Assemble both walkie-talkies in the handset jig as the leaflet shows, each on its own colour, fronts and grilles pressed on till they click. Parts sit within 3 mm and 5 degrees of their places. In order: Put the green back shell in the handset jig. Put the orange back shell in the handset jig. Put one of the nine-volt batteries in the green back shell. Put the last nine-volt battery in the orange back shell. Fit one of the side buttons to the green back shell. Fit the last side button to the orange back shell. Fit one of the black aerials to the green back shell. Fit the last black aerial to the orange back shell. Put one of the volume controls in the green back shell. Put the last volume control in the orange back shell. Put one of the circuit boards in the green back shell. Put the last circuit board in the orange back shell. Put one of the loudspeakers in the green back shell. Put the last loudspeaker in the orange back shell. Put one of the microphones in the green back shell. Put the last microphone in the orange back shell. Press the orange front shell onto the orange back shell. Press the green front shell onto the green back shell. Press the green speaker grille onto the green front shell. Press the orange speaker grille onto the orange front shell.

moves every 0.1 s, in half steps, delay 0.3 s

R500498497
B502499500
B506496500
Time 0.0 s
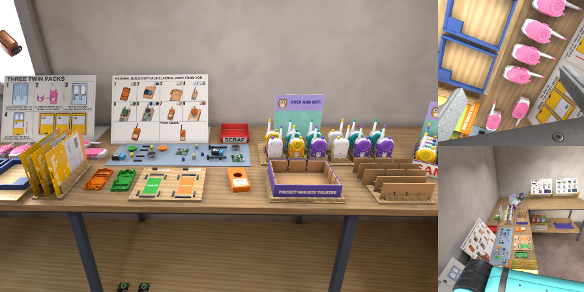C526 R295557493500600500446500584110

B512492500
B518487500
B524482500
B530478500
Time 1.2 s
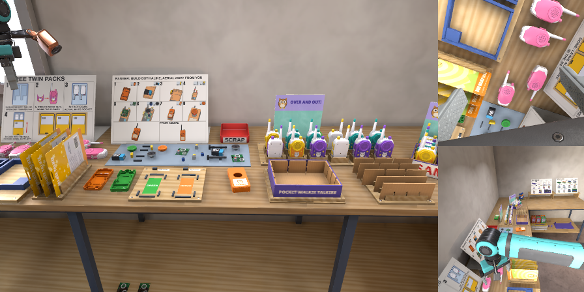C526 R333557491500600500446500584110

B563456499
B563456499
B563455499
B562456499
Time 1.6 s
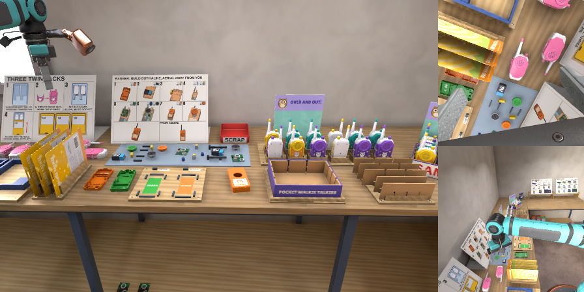C526 R363557489500600500446500584110

B561457500
B559459500
B557460499
B554462499
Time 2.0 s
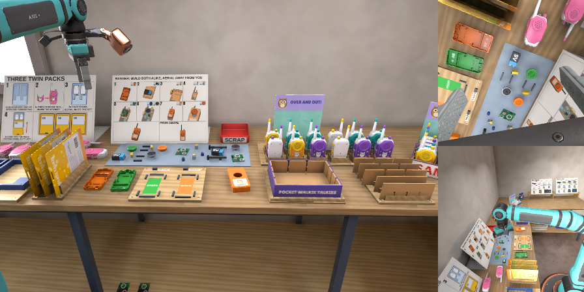C526 R395557488500600500446500584110

B550465499
B546468500
B541471500
B536475500
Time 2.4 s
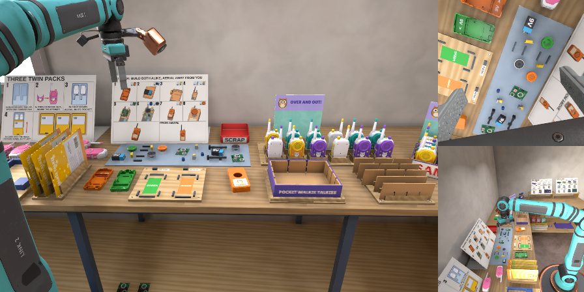C526 R422557486500600500447500585110

B530479499
B524483499
B518487500
B512491500
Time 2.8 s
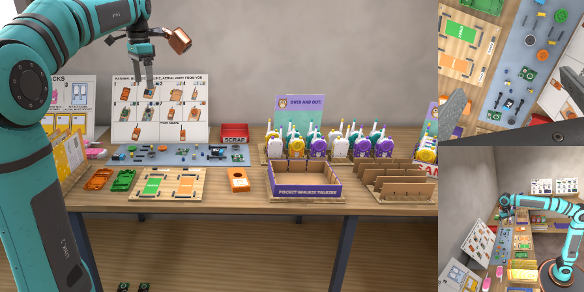C526 R442557485500600500447500585110

B506496500
hold
hold
hold
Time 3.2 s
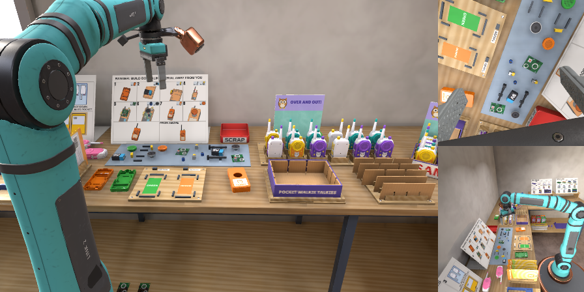C526 R451557485500600500447500585110

hold
R487518484500488500496
R473540470500474500488
R455566452500458500500
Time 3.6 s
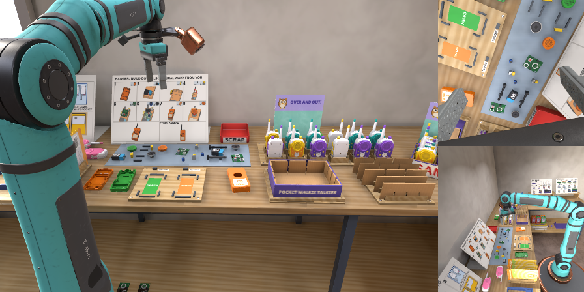C526 R451557485500600500447500585110

R445582439500446500493
R439594433500440500500
R438598432501438501492
R438598432501438501500
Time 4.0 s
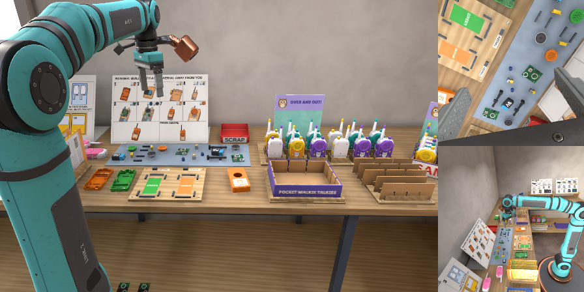C526 R446565480500600500434500575091

R438598432501438501493
R437598433501440501500
R439598436501442501495
R446600443500448500500
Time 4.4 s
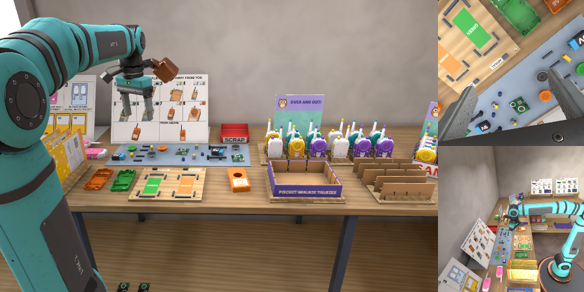C526 R435582469500600500411500546076

R455600449500454500500
R463600460500464500500
R472598469501474501497
R482588479501484501500
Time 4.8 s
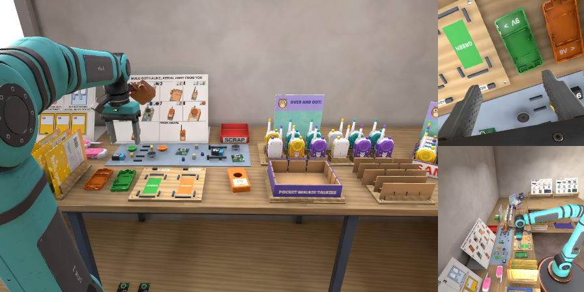C526 R426600459501600500401501513071

R490574487501490501500
R496544493
R496520496
hold
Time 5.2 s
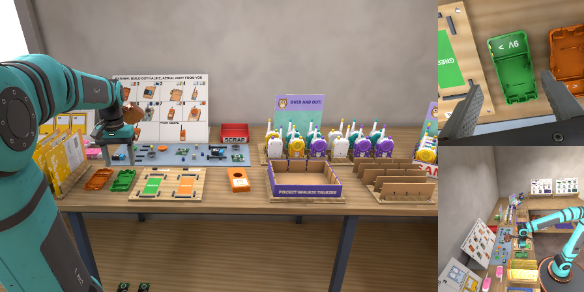C526 R421616454500600500400500497068

hold
hold
hold
hold
hold
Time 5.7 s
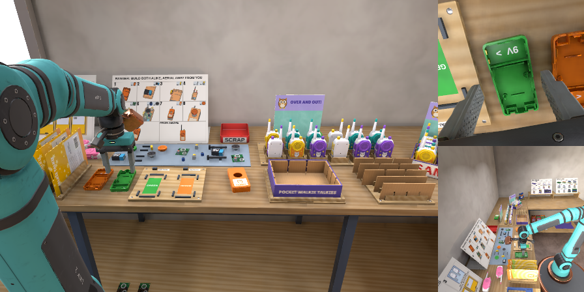C526 R421621453500600500400500496068

R500496497
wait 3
R499514499
R499532501497500500500
R499550501
R497552503
R497544500
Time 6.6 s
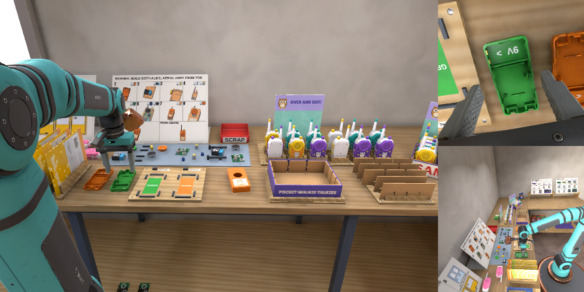C526 R421621453500600500400500496068

R499530499
R499516499
hold
hold
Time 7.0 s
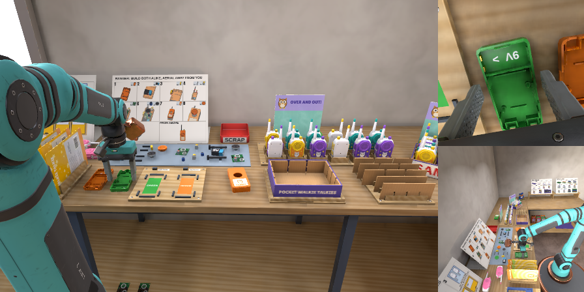C526 R420629454500600499400500496068

R500498497500502500482
hold
hold
hold
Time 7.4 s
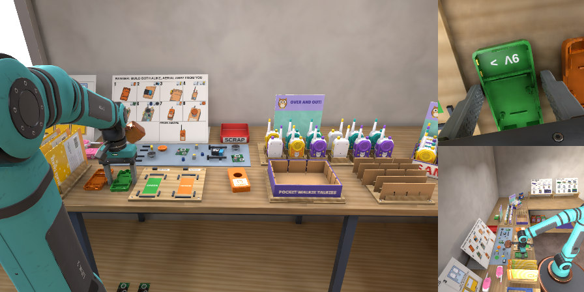C526 R420632454500600499400500496068

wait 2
R499484499503500500504
R503468497
R523450489
R550444479500504500500
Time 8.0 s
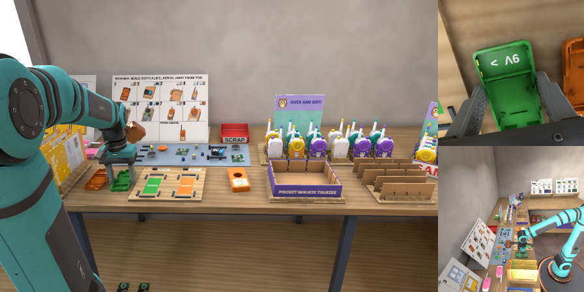C526 R420632454500600499400500497057

R578454468497506500500
R595472462497508500500
R601492459499508499500
R595504462499506499500
